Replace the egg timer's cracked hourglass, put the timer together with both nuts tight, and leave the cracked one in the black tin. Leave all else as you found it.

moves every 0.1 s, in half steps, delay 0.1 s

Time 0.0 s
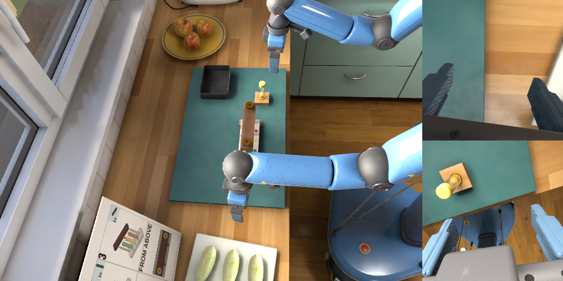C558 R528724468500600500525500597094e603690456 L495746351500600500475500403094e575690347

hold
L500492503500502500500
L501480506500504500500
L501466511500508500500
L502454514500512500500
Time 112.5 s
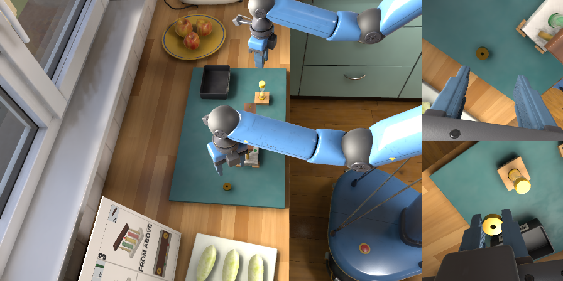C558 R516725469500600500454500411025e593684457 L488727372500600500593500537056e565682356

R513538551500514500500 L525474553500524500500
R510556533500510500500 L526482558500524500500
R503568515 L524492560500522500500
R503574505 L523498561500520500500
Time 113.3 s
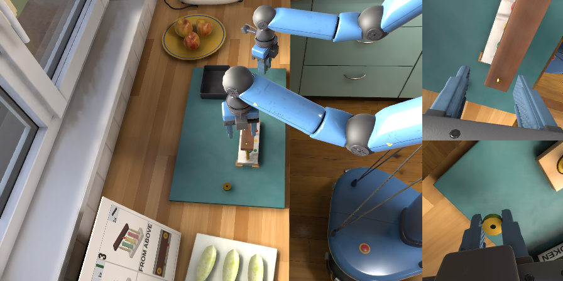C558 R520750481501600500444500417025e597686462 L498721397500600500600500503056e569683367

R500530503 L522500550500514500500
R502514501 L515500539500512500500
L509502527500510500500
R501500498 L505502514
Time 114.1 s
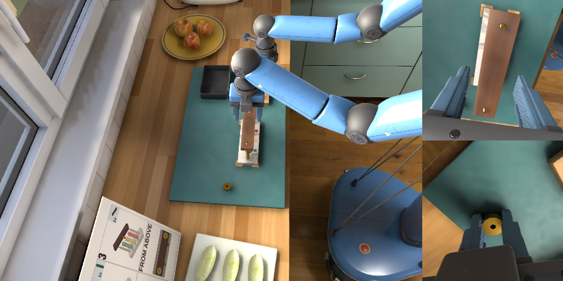C558 R520757481500600500444500417025e596685462 L502722411499600500599500489056e571682373

R498502499
R500502497
R501504498
R500504500
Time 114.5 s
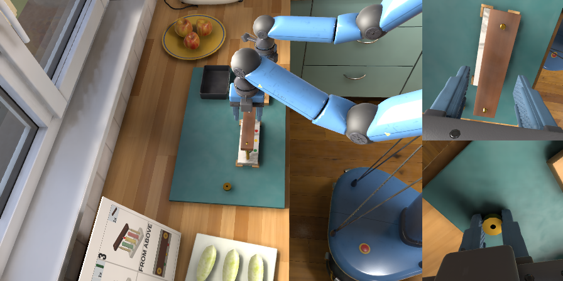C558 R520758481500600500444500417025e596685462 L502722411499600500599500489056e571682373

R500504500
R500506500
hold
hold
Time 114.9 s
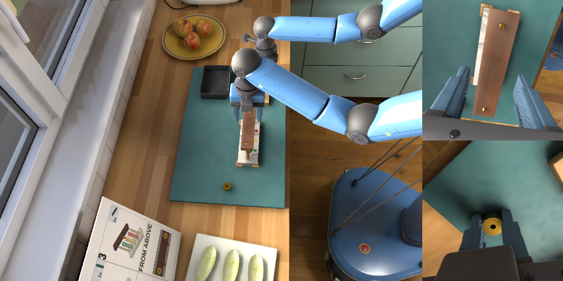C558 R520758481500600500444500417025e596685462 L502722410499600500599501490056e571682373

hold
R500504500
R500502500
R500500500
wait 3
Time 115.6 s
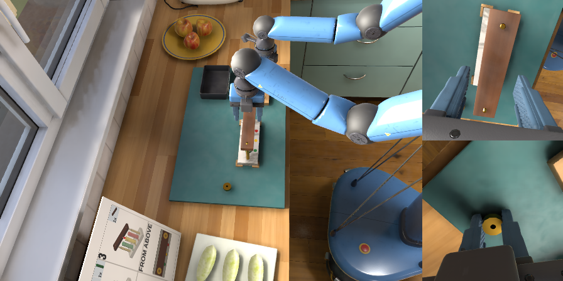C558 R519758481500600500444500417025e596685462 L502722410500600500599500490056e571682373

R500500500500500500516
hold
hold
hold
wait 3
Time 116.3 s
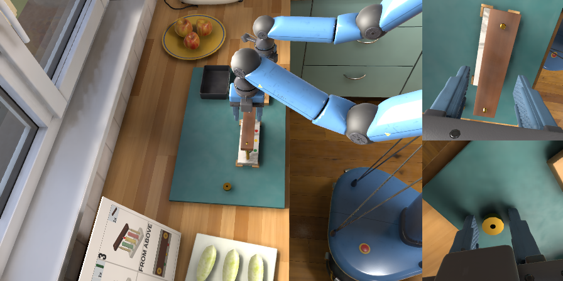C558 R519758481500600500444500417041e596685462 L502722410500600500599500490056e571682373

hold
L502504504
L501508508
L503514512
L505518514
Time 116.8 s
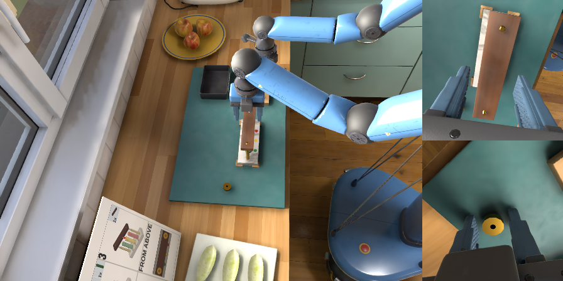C558 R519758481500600500444500417041e596685462 L502723411500600500599500490056e571682373

L505524514
L504528511
L502530507
L503528502
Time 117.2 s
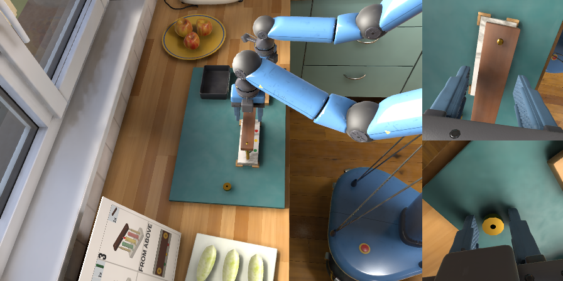C558 R519758481500600500444500417041e596685462 L503727414500600500599500490056e571682374

L503520500
L501514498
hold
hold
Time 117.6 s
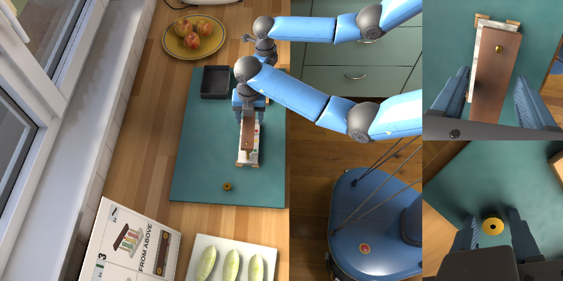C558 R519758481500600500444500417041e596685462 L503733415500600500599500489056e572682374

hold
L500500500
L500500500500500500494
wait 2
L500498500500500500504
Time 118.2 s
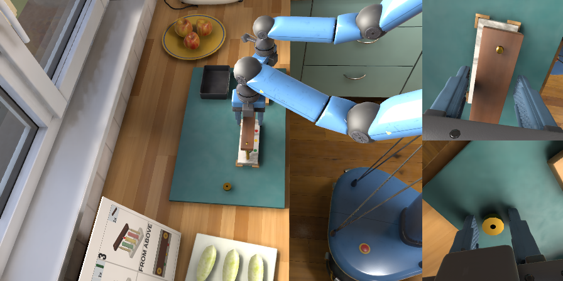C558 R519758481500600500444500417041e596685462 L503734414500600500599500490055e572682374

L500498500500500500504
L500500500500500500504
L500500500500500500504
L500500500500500500504
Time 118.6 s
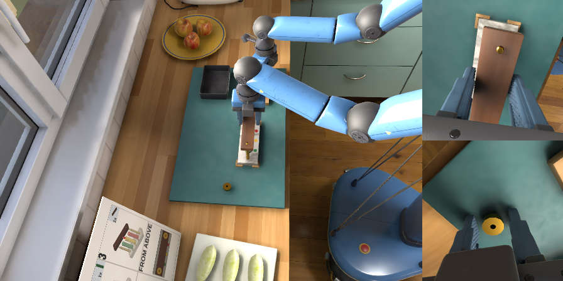C558 R519758481500600500444500417041e596685462 L503733415500600500599500489043e572682374

L503500500500500500504
hold
hold
hold
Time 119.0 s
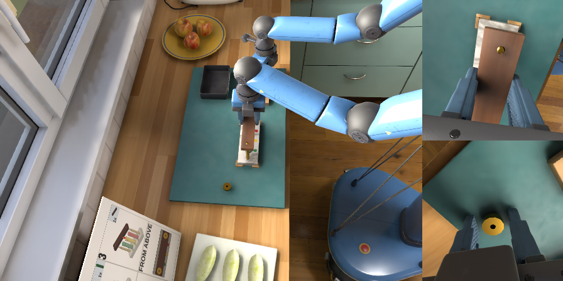C558 R519758481500600500444500417041e596685462 L503733415499600500599501489037e572682374

L500496500
L499492502
L500488500
L500484500
L500484500
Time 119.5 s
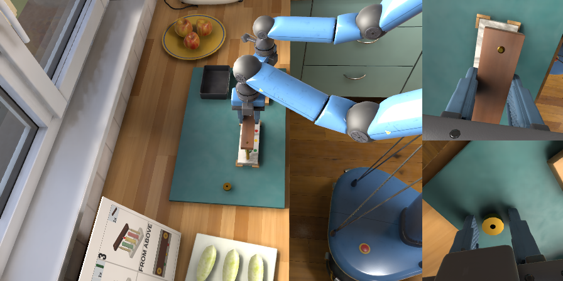C558 R519758481500600500444500417041e596685462 L503732415500600500599500489037e572682374

L500482500
L501484498
L501486498
L500488500
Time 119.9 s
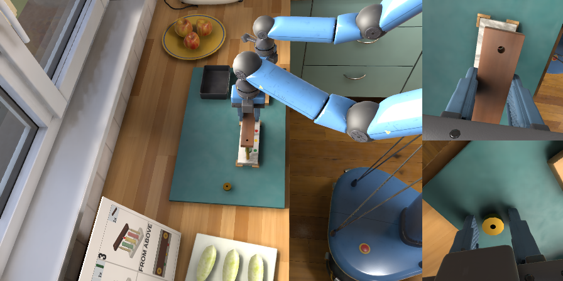C558 R519758481500600500444500417041e596685462 L503728414500600500599500489037e571682374

L500490500
hold
hold
hold
R500494500500506500500 L501488498
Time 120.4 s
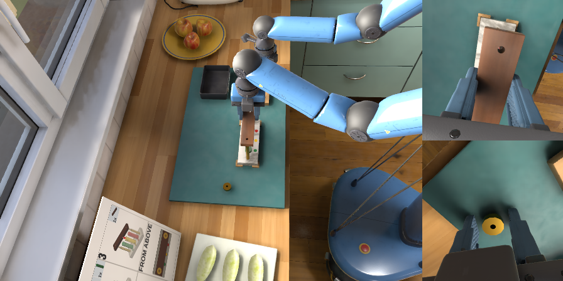C558 R519758481500600500444500417041e596685462 L503727414500600500599500489037e571681374

R500486500500514500500 L499478494
R501476498500522500500 L496480479
R501468498500526500500 L494488459
R501464498500530500500 L492494445
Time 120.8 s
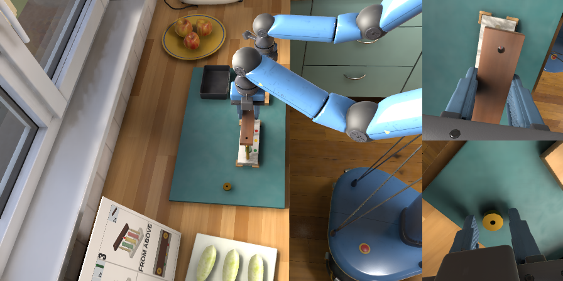C558 R519755481500600500436500423041e596685462 L503724413499600500599501490037e571682373

R500464497500534500500 L490496439
R500468497500536500500 L491498437
R501470496500536500500 L491498437
R501472496500536500500 L491498437
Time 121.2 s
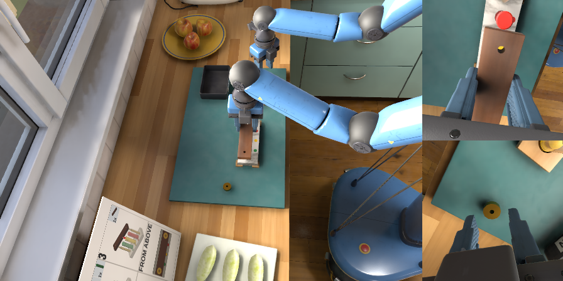C558 R519748480500600500419500441041e597686461 L501723400499600500599501490037e571684367

R501472496500536500500 L491496437
R501474496501536498500 L491498437
R499476494501536498500 L490500439
R499476494500536500500 L488500440
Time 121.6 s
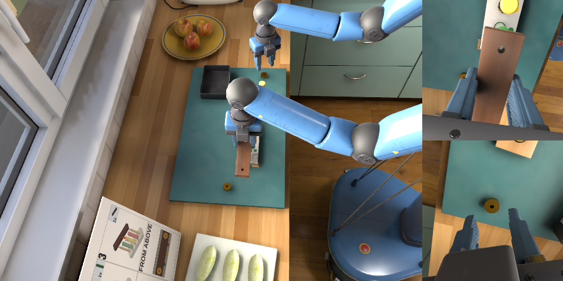C558 R519742479500600500406500466041e597686461 L499722386499600500599501489037e572686361

R499476494500536500500 L488500440
R499476494500534500500 L488500440
R498476496500534500504 L488498440
R498478496500536500500 L490498439
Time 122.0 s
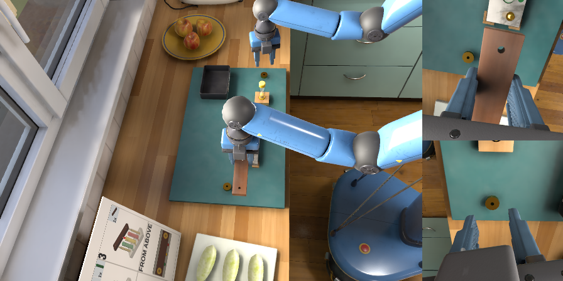C558 R519737478500600501400500490041e597686460 L496723374500600500599500490037e571687355

R499478494498536499500 L492498438
R500480490498536499500 L491500440
R499480489500536500500 L490502439
R497482488500534500500 L490502441
